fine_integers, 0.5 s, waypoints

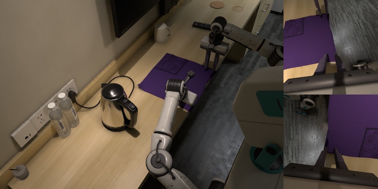R 439 -545 784, 0 0 -100, 100 -3 0, 30. L 436 -266 788, -2 -51 -86, -100 3 0, 30. Camera 151 481 1739, 39 -53 -75, -84 -54 -5
43861,-54473,78388,-22527,-21867,-20,3034,43647,-26624,78796,18849,-19479,5179,2987

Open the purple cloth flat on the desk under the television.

43960,-54805,75909,-22552,-21833,-8,2434,43854,-26724,76338,18823,-19476,5216,2386
